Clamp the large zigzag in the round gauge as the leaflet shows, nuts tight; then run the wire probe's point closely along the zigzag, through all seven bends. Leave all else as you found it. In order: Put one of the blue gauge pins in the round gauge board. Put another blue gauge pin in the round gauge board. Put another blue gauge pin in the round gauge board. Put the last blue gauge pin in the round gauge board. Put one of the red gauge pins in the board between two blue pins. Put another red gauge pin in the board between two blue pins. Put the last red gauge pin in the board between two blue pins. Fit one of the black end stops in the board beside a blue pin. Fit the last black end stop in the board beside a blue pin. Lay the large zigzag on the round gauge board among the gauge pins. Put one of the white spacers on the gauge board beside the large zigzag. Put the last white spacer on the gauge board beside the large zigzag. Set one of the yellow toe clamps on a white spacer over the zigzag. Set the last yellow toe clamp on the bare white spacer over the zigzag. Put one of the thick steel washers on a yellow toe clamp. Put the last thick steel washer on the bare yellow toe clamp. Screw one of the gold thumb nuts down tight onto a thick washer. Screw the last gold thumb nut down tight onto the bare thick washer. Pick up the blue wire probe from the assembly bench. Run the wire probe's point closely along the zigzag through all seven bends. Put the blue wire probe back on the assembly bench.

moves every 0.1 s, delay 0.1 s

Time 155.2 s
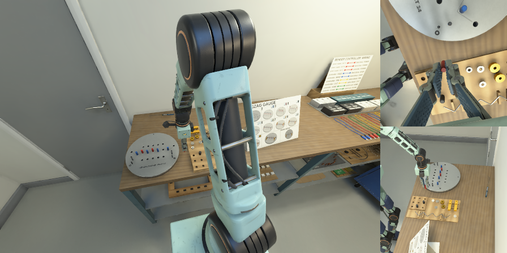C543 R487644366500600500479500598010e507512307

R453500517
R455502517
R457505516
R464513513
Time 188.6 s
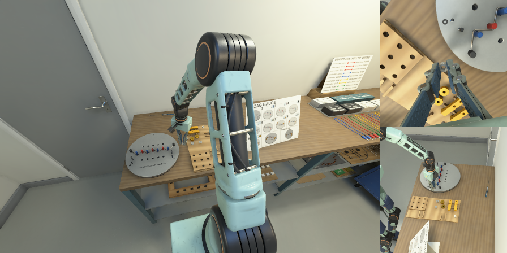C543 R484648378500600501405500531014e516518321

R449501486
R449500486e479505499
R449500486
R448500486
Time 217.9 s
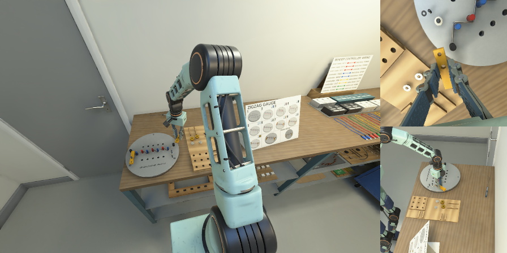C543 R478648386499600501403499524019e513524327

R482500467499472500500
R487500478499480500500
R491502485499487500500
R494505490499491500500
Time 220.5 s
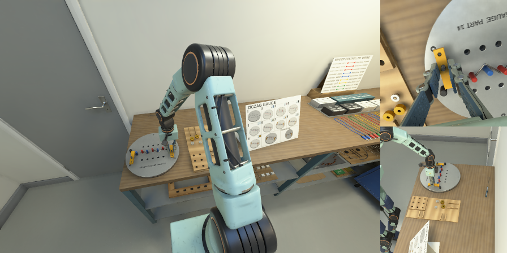C543 R470659370499600500402499480019e509524326

hold
hold
hold
hold
R501491500
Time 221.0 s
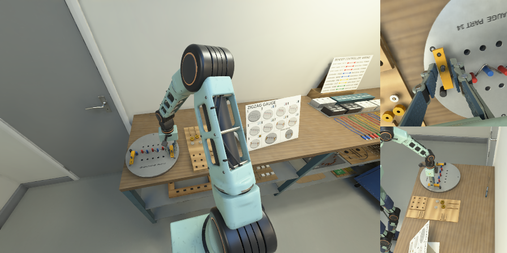C543 R469659370499600501402500480028e508524325

R502483501
R506479503500501501500
R510481506499502500503
R513487508499505500500
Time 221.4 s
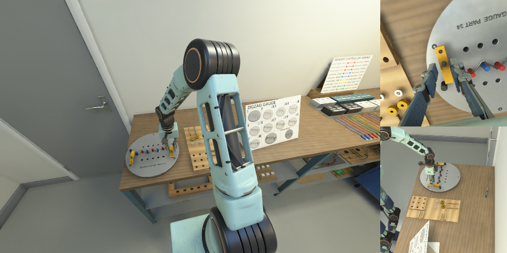C543 R471653371499600501402499481028e511521323

R513494509500509500500
R521498514500512500500
R529500519500514500500e514502506
R535500523500516500500
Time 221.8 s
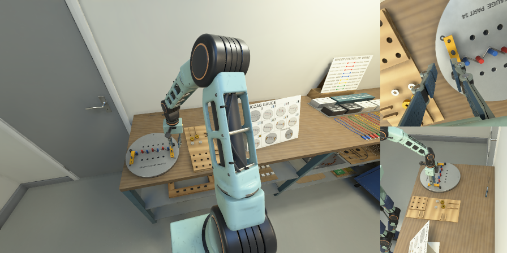C543 R479650376499600501400499495031e516520323

R537500524500517500500
R534500522500516500500
R529501519500515500500
R520502513500512500500
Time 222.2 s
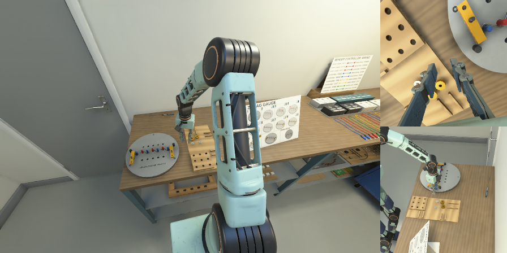C543 R493650386499600500402499518031e521522325

R513504508500509499500
R511511506501505499500
R510518507
R507519505
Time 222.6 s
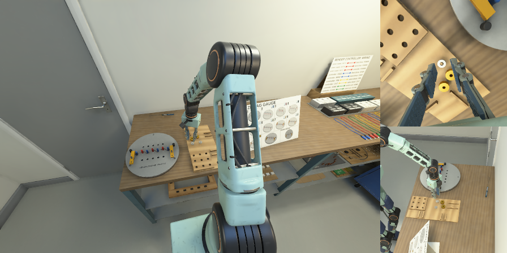C543 R501653391499600501405499532031e523525330

R502516502500500500500
R500509500
hold
R500500500
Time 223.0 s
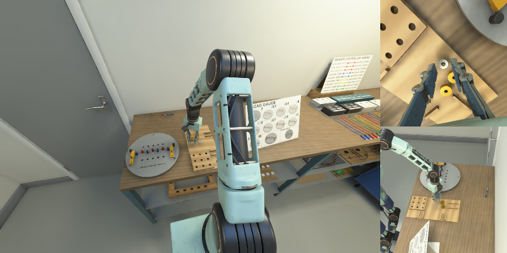C543 R502659391499600500405499532031e522528332

hold
R500501500
R500504500
R500508499
R500509500
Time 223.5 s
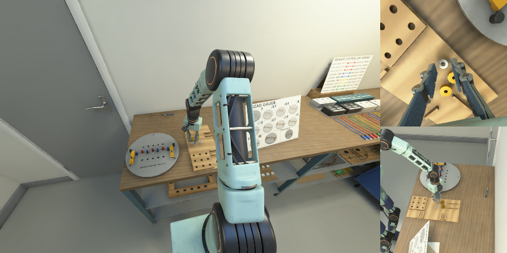C543 R502660392499600501405499532031e522528332

R500508500
R500505500
hold
R500501500
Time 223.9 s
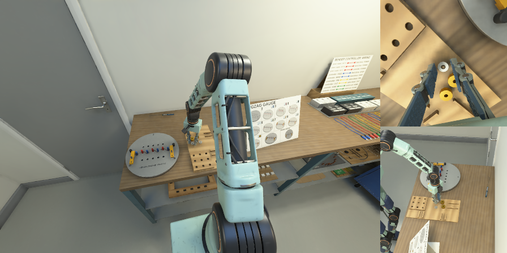C543 R502663391499600501405499532031e522530334

R500500500500500500478
R500500500
hold
hold
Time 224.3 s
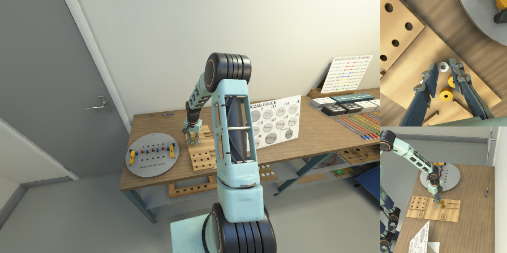C543 R502663391499600501405499532021e522530334

hold
hold
R500499500
R500491500
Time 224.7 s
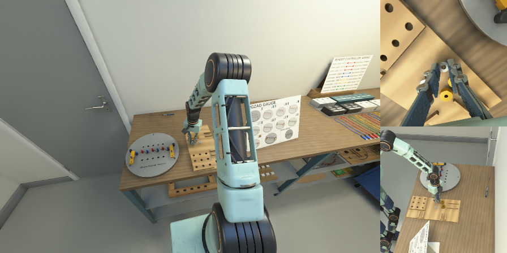C543 R502663391499600501405499532018e522530334

R499481500
R494471498
R487468495
R473476490
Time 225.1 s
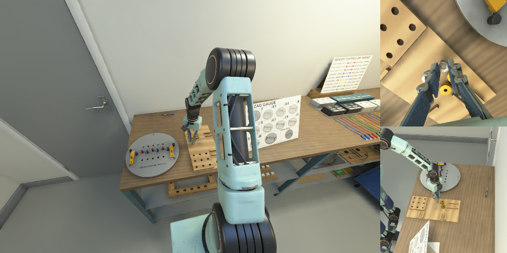C543 R501656391499600501405499532018e522526330

R460488485
R452495483
R450499482e480500496
R450500482
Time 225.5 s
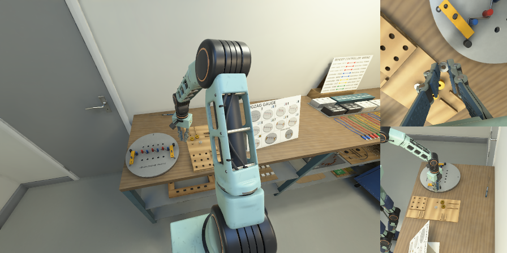C543 R485649385499600501405499532018e515522324

R450500482500499501500
R449500482
R449500482
R449500481
